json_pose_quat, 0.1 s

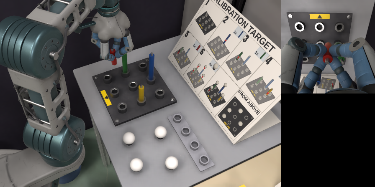R 439 -261 179, 0 0 -100, 95 -31 0, 11, tips 0 -17 153, 16 0 153, 0 13 152, -14 0 153. Base. Camera -207 -368 823, 60 2 -80, 3 -100 -1
{"arm": {"position": [0.439, -0.261, 0.179], "rotation": [0.000, 0.809, 0.588, -0.001], "gripper": 0.011, "thumb": [0.000, -0.017, 0.153], "index": [0.016, 0.000, 0.153], "middle": [0.000, 0.013, 0.152], "ring": [-0.014, 0.000, 0.153]}, "base": [0.000, 0.000, 0.000]}

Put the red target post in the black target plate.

{"arm": {"position": [0.460, -0.236, 0.169], "rotation": [0.000, 0.809, 0.588, 0.001], "gripper": 0.000, "thumb": [0.000, 0.002, 0.141], "index": [-0.016, 0.000, 0.129], "middle": [0.000, -0.016, 0.130], "ring": [0.017, 0.000, 0.129]}}
